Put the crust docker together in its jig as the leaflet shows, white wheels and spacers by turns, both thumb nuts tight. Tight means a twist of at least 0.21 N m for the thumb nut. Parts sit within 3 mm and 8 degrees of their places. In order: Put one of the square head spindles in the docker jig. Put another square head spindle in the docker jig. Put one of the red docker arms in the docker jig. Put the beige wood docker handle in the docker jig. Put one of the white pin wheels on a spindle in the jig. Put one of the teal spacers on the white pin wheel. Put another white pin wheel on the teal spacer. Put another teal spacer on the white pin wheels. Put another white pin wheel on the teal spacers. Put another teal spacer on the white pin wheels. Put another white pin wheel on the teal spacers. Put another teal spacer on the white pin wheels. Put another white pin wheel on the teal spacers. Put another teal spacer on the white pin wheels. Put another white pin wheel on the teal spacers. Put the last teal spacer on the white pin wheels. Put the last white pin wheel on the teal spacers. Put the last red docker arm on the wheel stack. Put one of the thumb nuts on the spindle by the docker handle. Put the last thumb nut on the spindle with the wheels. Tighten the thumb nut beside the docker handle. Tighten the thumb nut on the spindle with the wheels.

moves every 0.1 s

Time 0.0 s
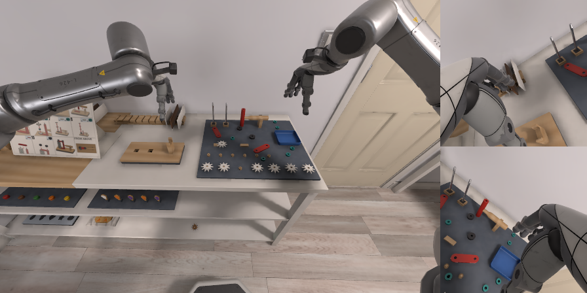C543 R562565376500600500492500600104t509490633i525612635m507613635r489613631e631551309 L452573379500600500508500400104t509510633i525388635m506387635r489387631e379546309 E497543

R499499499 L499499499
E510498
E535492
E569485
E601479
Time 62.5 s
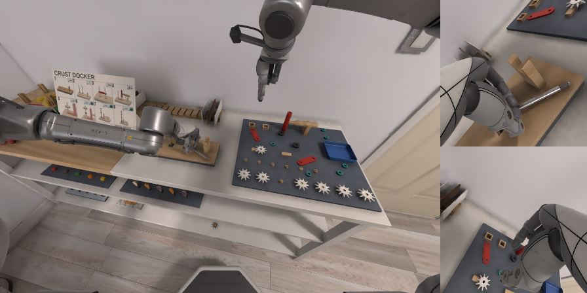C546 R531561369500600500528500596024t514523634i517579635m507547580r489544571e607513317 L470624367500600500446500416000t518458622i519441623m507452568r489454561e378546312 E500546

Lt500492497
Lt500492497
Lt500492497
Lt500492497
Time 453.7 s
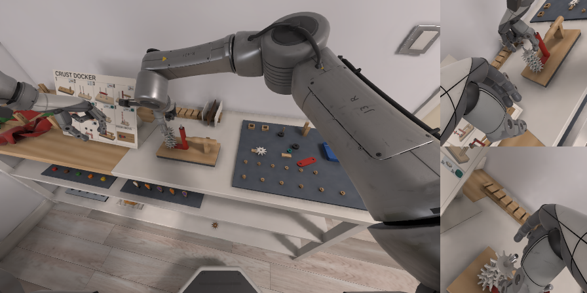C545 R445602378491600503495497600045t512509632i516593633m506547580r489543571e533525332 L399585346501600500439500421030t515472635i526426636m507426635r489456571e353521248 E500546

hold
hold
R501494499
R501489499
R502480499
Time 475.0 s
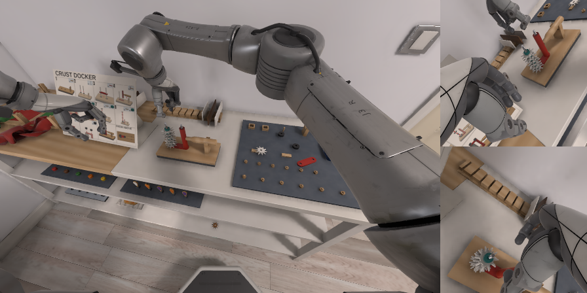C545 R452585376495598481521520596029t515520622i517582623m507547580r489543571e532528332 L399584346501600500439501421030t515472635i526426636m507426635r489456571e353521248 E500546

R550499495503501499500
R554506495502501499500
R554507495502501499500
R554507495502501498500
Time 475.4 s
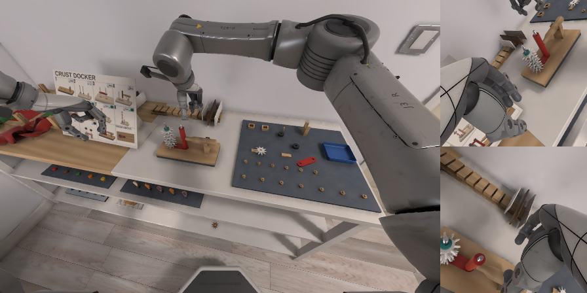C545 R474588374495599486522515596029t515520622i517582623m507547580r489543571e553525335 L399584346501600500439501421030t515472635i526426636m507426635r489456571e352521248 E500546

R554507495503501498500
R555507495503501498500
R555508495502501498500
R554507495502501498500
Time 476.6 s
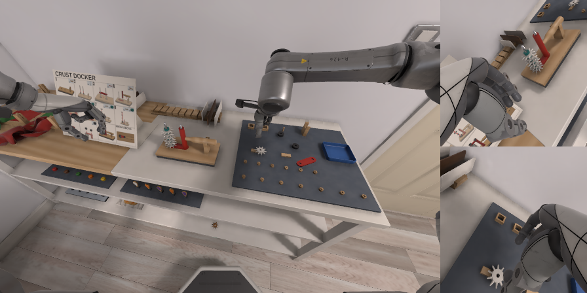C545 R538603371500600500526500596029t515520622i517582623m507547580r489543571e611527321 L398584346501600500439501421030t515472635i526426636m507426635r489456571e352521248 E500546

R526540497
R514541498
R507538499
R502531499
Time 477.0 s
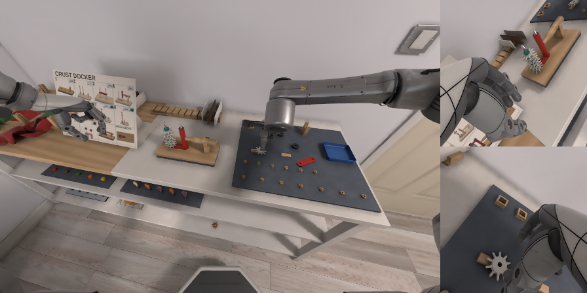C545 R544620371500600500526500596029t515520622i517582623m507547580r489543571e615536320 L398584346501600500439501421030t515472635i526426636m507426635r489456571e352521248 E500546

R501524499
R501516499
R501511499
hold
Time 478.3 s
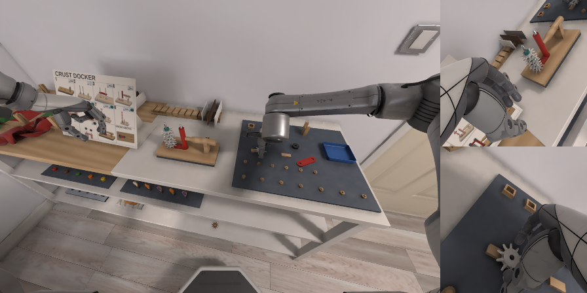C545 R543629371500600500526500596029t515520622i517582623m507547580r489543571e614542322 L398584346501600500439500421030t515472635i526426636m507426635r489456571e352521248 E500546

R501504499
hold
R501501499
hold
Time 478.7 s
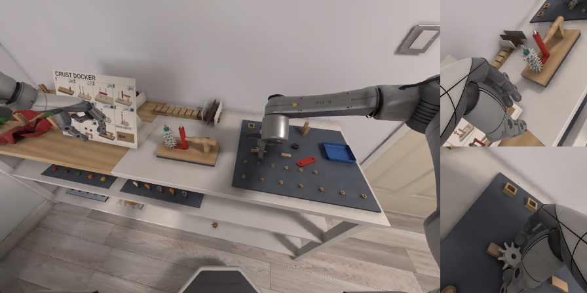C545 R543630371500600500526500596029t515520622i517582623m507547580r489543571e613543322 L398584346501600500439500421030t515472635i526426636m507426635r489456571e352521248 E500546

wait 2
Rt500503500i500497500
Rt501505500i501495500
hold
Rt501504500i501495500
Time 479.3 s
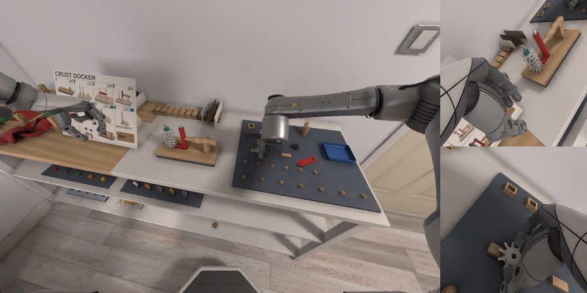C545 R543630371500600500526500596022t515524622i517577623m507547580r489543571e613543322 L398584346501600500439501421030t515472635i526426636m507426635r489456571e352521248 E500546

Rt500504500i500495500
Rt501504500
Rt500504500i500495500
Rt501505500
Ri501495500
Rt501506500i501494500
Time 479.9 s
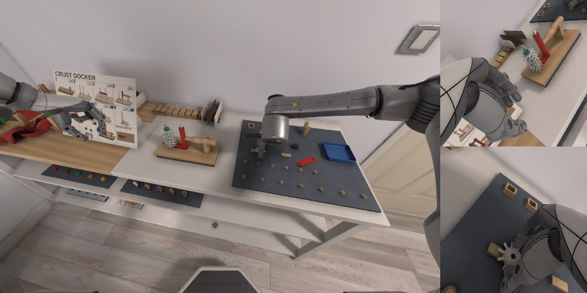C545 R543630371500600500526500596017t516527623i518573624m507547580r489543571e614543322 L398584346501600500439501421030t515472635i526426636m507426635r489456571e352521248 E500546

hold
Rt501506499i501493499
Rt501507499i501493499
Rt501507499i501492499
hold
Rt501508499i501492499
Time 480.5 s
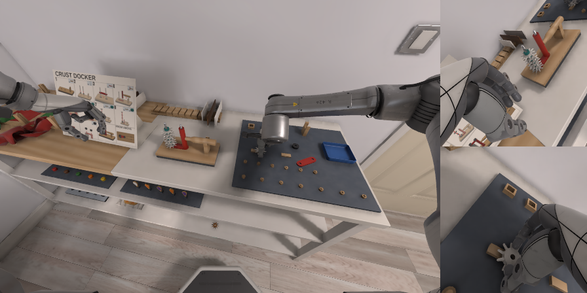C545 R543630371500600500526500596015t516528624i518572626m507547580r489543571e614543322 L398584346501600500439501421030t515472635i526426636m507426635r489456571e352521248 E500546

Ri501491498
R501500499t501508499
Rt501509498i501490498
R501499499t502510498
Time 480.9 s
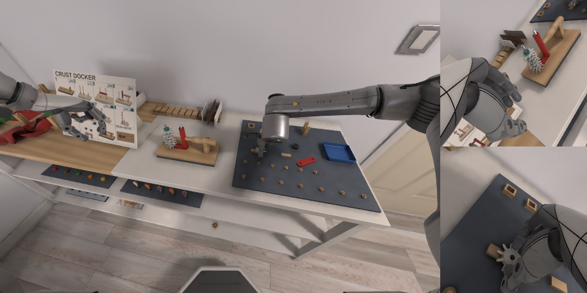C545 R543629371500600500526500596015t516528624i518571626m507547580r489543571e614543322 L398584346501600500439500421030t515472635i526426636m507426635r489456571e352521248 E500546

R501499498
R501498498i502489497
R501497499t502510498i501493497
R501496499
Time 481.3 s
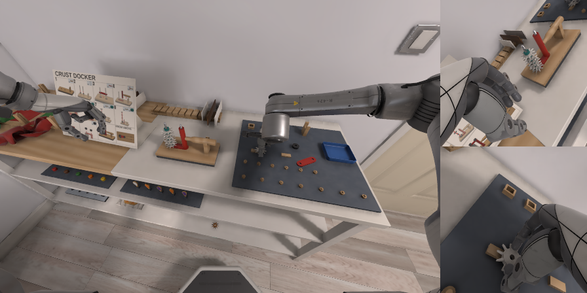C545 R543629371500600500526500596014t516529625i518571627m507547580r489543571e614543322 L398584346501600500439500421030t515472635i526426636m507426635r489456571e352521248 E500546

R501496499t502511498
R501495499i501493497
R501495500t502511498i501493497
R501495499t502512498i501493497
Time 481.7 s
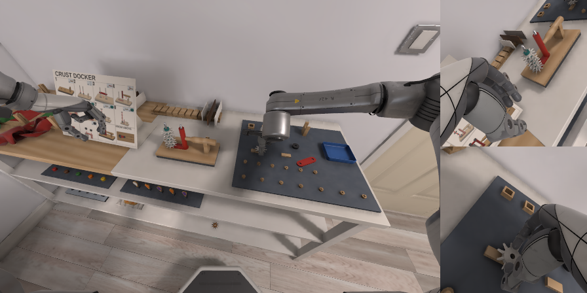C545 R544627371500600500526500596013t516531625i517573627m507547580r489543571e614542321 L398584346501600500439501421030t515472635i526426636m507426635r489456571e352521248 E500546

R500495499i501493497
R500495499t502513497i501493497
Rt502513497i501493497
Rt502513497i501493497
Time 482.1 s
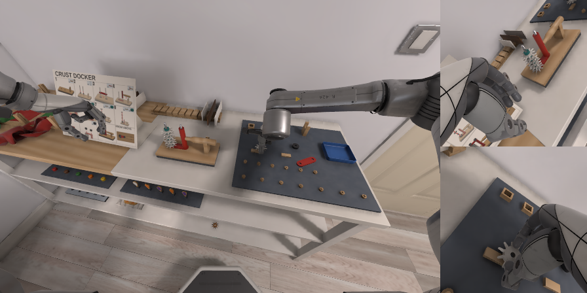C545 R543625371500600500526500596011t517534625i517575627m507547580r489543571e614541321 L398584346501600500439501421030t515472635i526426636m507426635r489456571e352521248 E500546

Rt502510496i502491496
Rt502512495i502487495m500500499r500500498
Rt502515494i502484494m500500496r500500497
R501499499t502516494i502483494r500500497
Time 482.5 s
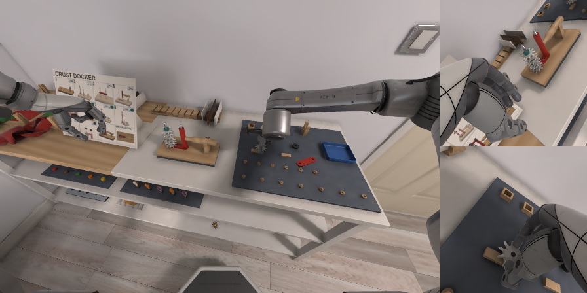C545 R543626371500600500526500596011t517534625i517576626m507547577r489543569e614541321 L398584346501600500439500421030t515472635i526426636m507426635r489456571e352521248 E500546

R500497499t502516494m500500496r500500497
R499493499t502516494m500500497r500500497
R498487499t502516494m500500497r500500497
R496482499t502516494m500500497r500500497
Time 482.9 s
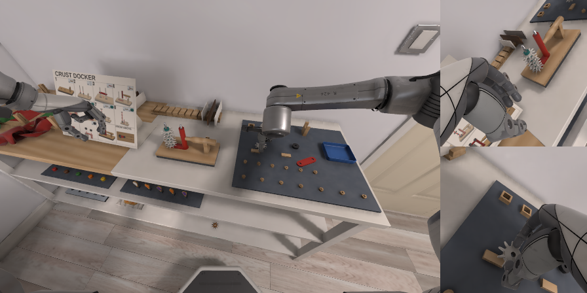C545 R543622371500600500526500596011t517534625i517575626m507547573r489543565e614539321 L398584346501600500439500421030t515472635i526426636m507426635r489456571e352521248 E500546

R494476499
R492471499t502516494m500500497r500501497
R490465500
R486461500t502516494m500500497r500501498
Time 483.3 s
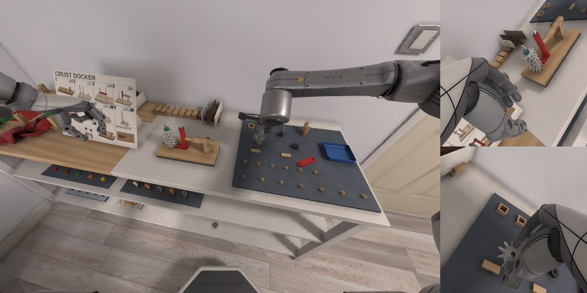C545 R539609371500600500526500596011t517534625i517575626m507547570r489544562e612533321 L398584346501600500439500421030t515472635i526426636m507426635r489456571e352521248 E500546

R480458501
R473460501t502516494m500501498r500501498
R466464501500499500500e470481512
R460470501
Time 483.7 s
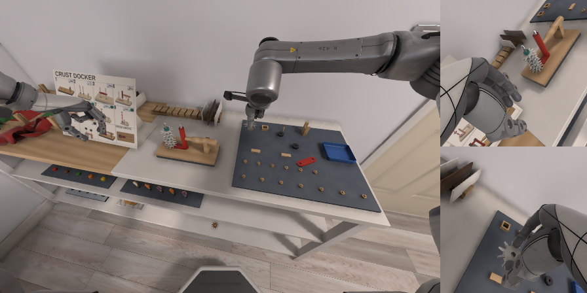C545 R526594372500600500526500597012t517534625i517575626m507548568r489545560e604525324 L398584346500600500439500421030t515472635i526426636m507426635r489456571e352521248 E500546

R455478502501498501500t502516494i503484494m500501500r500501500
R452485502
R451491501500498501500
R450495501500497501500
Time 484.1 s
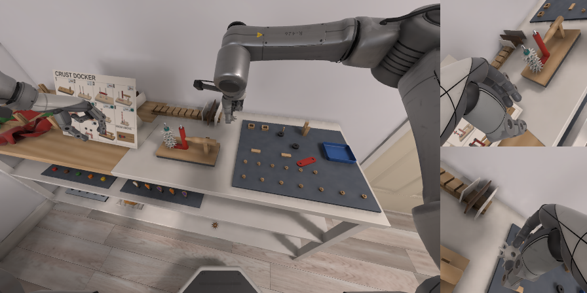C545 R505588373499600500523500597012t517534625i517575626m507549568r489546560e587522330 L399584346500600500439500421030t515472635i526426636m507426635r489456571e352521248 E500546

R450498501501497502500
R450499502
R450498502501498502500
R449498502
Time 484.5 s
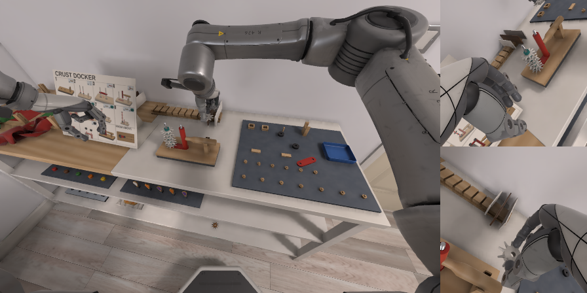C545 R484588373497600500520500598012t517534625i517575626m507549568r489546560e568523334 L399584346500600500439500421030t515472635i526426636m507426635r489456571e352521248 E500546

R450499502501498502500
R450500502502498502500
R453499502502498502500
R456499502501498501500
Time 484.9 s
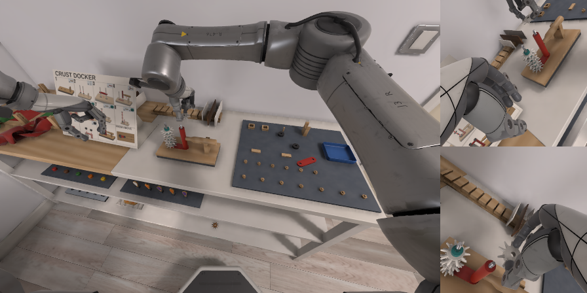C545 R463588374496600501518500598012t517534625i517575626m507549568r489546560e549524335 L399584346500600500439500421030t515472635i526426636m507426635r489456571e353521248 E500546

R461499501501498501500
R465499500
R471500500502499502500
R477503500501499502500
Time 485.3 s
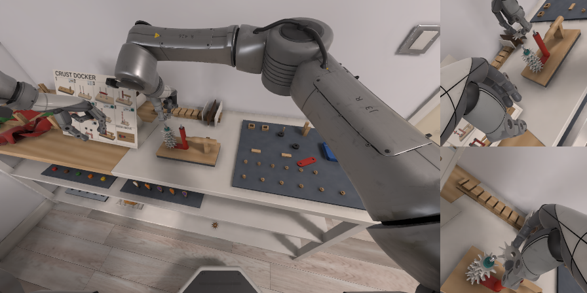C545 R449588375495600501516499599012t517534625i517575626m507549568r489546560e534526332 L399584346500600500439500421030t515472635i526426636m507426635r489456571e353521248 E500546

R486507500
R493510500501499501500
R498510500
R501507499
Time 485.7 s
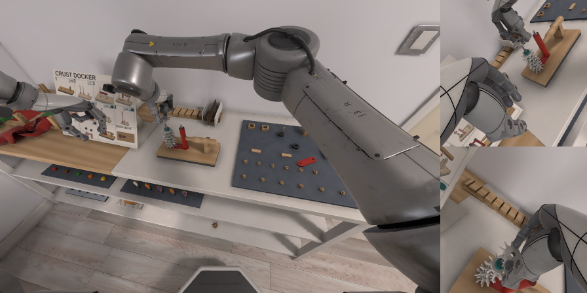C545 R445592375495600502515499599012t517534625i517575626m507549568r489546560e530529332 L399584346501600500439500421030t515472635i526426636m507426635r489456571e353521248 E500546

R502503499
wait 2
R501499499
R501500499
R501502499501500501500
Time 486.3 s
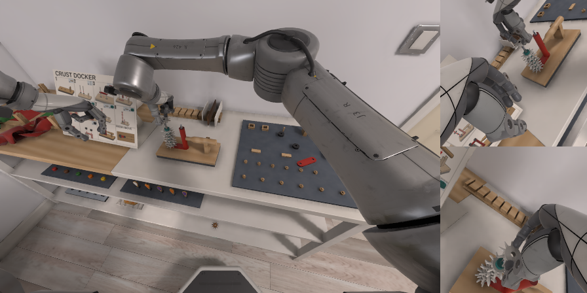C545 R445593375494600502515499599012t517534625i517575626m507549568r489546560e530530332 L399584346501600500439501421030t515472635i526426636m507426635r489456571e353521248 E500546

R501502499
R501501499
R501500499
R501501499
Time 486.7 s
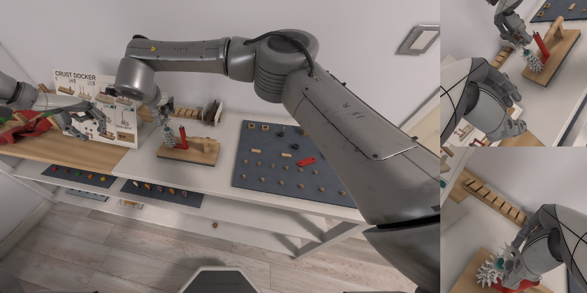C545 R445594375494600503515498599012t517534625i517575626m507549568r489546560e530530332 L399584346501600500439500421030t515472635i526426636m507426635r489456571e353521248 E500546

hold
R501501498
R501501498
R501502499
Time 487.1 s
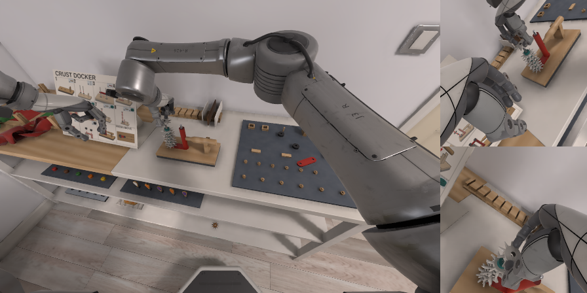C545 R445595375494600503515498599012t517534625i517575626m507549568r489546560e530531332 L399584346501600500439501421030t515472635i526426636m507426635r489456571e353521248 E500546

R501502499
R501502499
R502501499
R502501499
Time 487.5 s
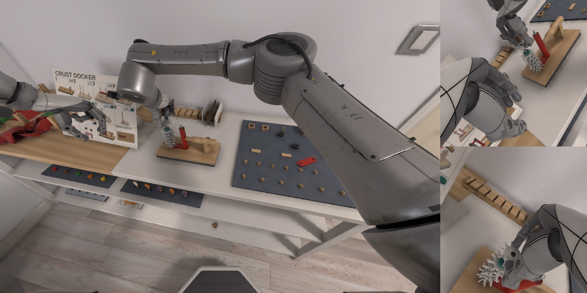C545 R445596375494600503515498599012t517534625i517575626m507549568r489546560e530531332 L399584346501600500439501421030t515472635i526426636m507426635r489456571e353521248 E500546

R502502499
R501501498
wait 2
R501499499
hold
R501500499
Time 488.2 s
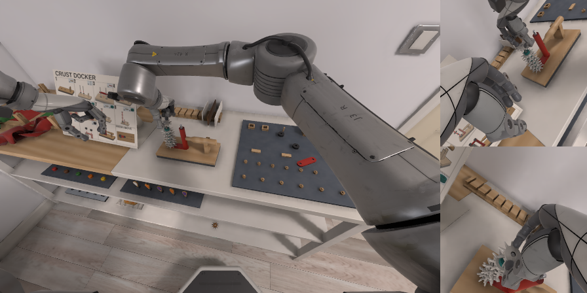C545 R445597375494600503515498599012t517534625i517575626m507549568r489546560e530532332 L399584346501600500439501421030t515472635i526426636m507426635r489456571e353521248 E500546

R501501499
R501502499
R502502499
R502502499
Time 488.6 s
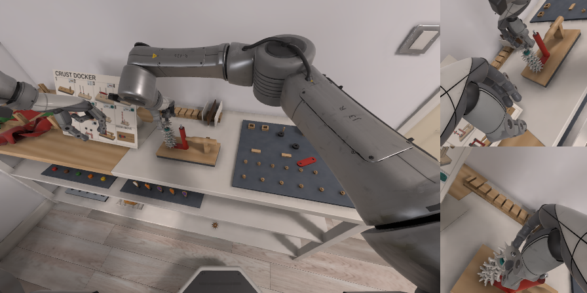C545 R445598375494600503515498599012t517534625i517575626m507549568r489546560e530532332 L399584346501600500439501421030t515472635i526426636m507426635r489456571e353521248 E500546

R501502499
hold
R501501499
hold
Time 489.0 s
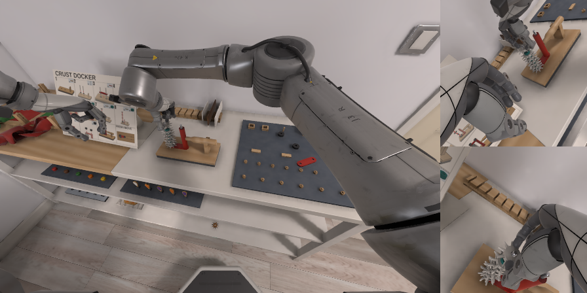C545 R445599375494600503515498599012t517534625i517575626m507549568r489546560e530533332 L399584346501600500439501421030t515472635i526426636m507426635r489456571e353521248 E500546

hold
R501500499
hold
hold
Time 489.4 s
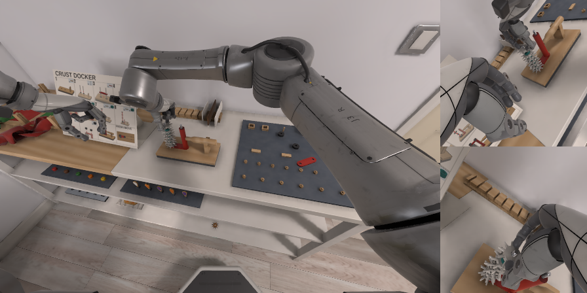C545 R445600375494600503515498599012t517534625i517575626m507549568r489546560e530533332 L399584346501600500439501421030t515472635i526426636m507426635r489456571e353521248 E500546

hold
Rt502513496i502486496
Rt499498505i500498504m500499505r500499504
Rt496480509i499511508m500499509r500500507
Rt495475508i499517508m500500508r500498510
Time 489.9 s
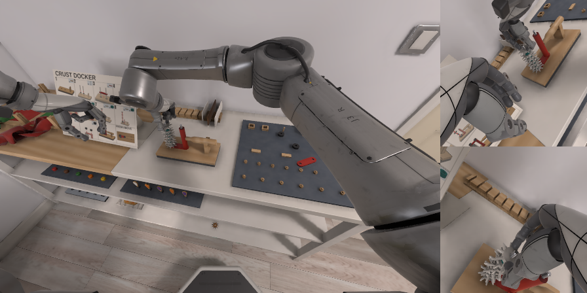C545 R445600375494600503515498599015t516531630i517576631m507548573r489545564e530533332 L399584346501600500439501421030t515472635i526426636m507426635r489456571e353521248 E500546

Rt496475504i499520505m500500507r500498507
Rt498487500i500511501m500499504r500498504
Rt499495499i500504500
Rt500499499
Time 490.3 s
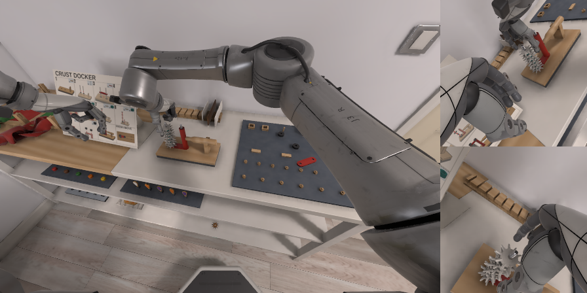C545 R445600375494600503515498599048t511507634i516595635m507547580r489543571e530533332 L399584346501600500439501421030t515472635i526426636m507426635r489456571e353521248 E500546

hold
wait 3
R501494498
R501488498
R501479499
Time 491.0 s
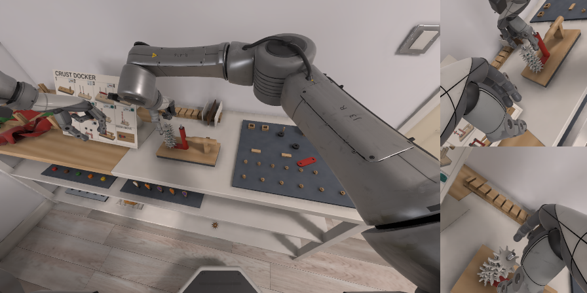C545 R445597375494600503515498599048t511507634i516595635m507547580r489543571e530532332 L399584346501600500439500421030t515472635i526426636m507426635r489456571e353521248 E500546

R503473499
R513470497500499500500
R526473496500498500500
R541485495500496500500
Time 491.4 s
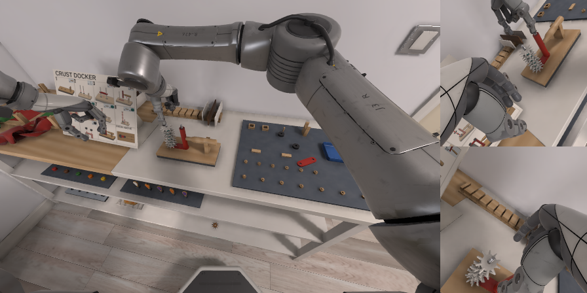C545 R452586375493600503513498599048t511507634i516595635m507547580r489543571e537525333 L399584346501600500439501421030t515472635i526426636m507426635r489456571e353521248 E500546

R550498493500495499500e551498508
R554505492499494499500
R554506491499494499500
R554505491499495499500
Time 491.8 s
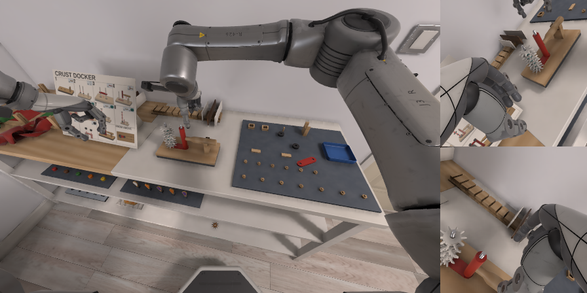C546 R474588372494600503505497600048t511507634i516595635m507547580r489543571e559523335 L399584346501600500439501421030t515472635i526426636m507426635r489456571e352521248 E500546

R554505491499495498500t500501500i500499500
R555505492499495498500
R555506492499494499500t501502498i500498498
R556506492499494499500t500503500i500497500
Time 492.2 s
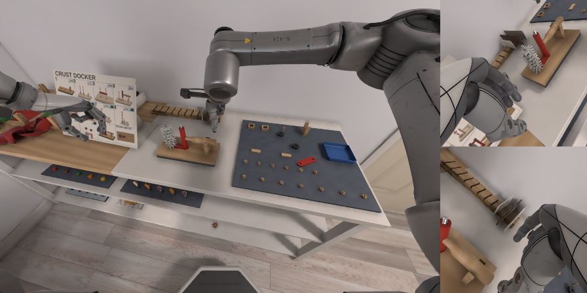C545 R496590369495600503496497600045t512509633i517593634m507547580r489543571e582523332 L399584346501600500439501421030t515472635i526426636m507426635r489456571e352521248 E500546

R556506492499495499500t500508500i500493500m500500498r500500498
R555505492499495499500t501502497i500498497m500500501r500500501
R554505492499494498500t500502499i500499499m499500500r500501500
R554505492499494498500t500503499i500497500m500500499r500500499
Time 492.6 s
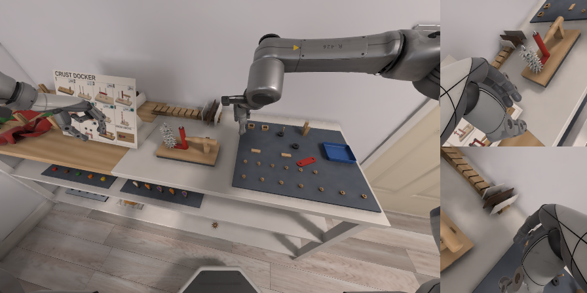C545 R518592366497600502488498599040t513513631i516590633m507547580r489544571e605525323 L399584346501600500439501421030t515472635i526426636m507426635r489456571e352521248 E500546

R554504492499495499500t500499498i500500498m500500501r500500501
R554505493499495499500t501502495i500498495m500500501r500500501
R554506493500495499500r500500501
R554506492500495499500t501502495i500498495
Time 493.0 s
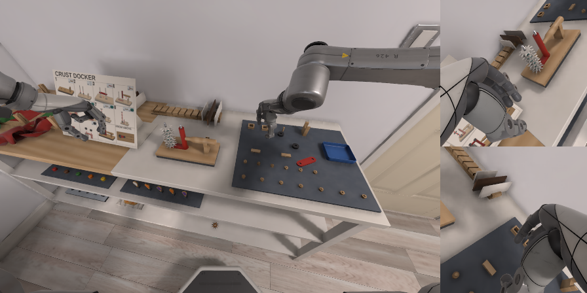C545 R541595364498600502481498598036t513515627i517587629m507547580r489544572e625527309 L398584346501600500439501421030t515472635i526426636m507426635r489456571e352521248 E500546

R554505492499495500500t500502499i500499500
R554505492499494500500t500504500i500495499m500500498r500500498
R555505492500494499500t500501499i499498497m500501500r500499500
R554505492500495499500t501502496i500497495r500500501e524499456
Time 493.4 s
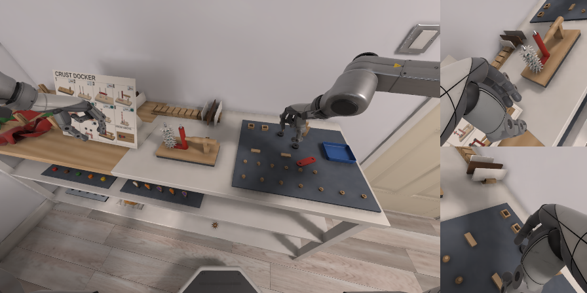C545 R563597361499600501472499596031t514518625i516583626m506547579r489543571e640528290 L398584346501600500439501421030t515472635i526426636m507426635r489456571e352521248 E500546

R553507492499495499500i500498497m500500501r500500501
R551513492499494499500t501502498i501496499
R547522492500493499500t500502499i500495500
R539532494t500503500i500496500
